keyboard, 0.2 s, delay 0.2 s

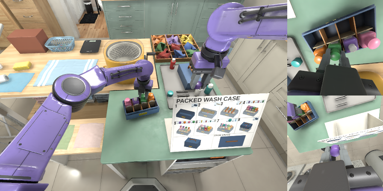R 199 350 327, 0 100 0, 100 0 0, 27. L -1 608 473, 0 100 0, -97 0 26, 27. Base. Head 0 52. Camera 702, 0 79 62, 100 0 0

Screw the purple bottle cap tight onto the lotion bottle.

R> x27 L> f1 e11 x27
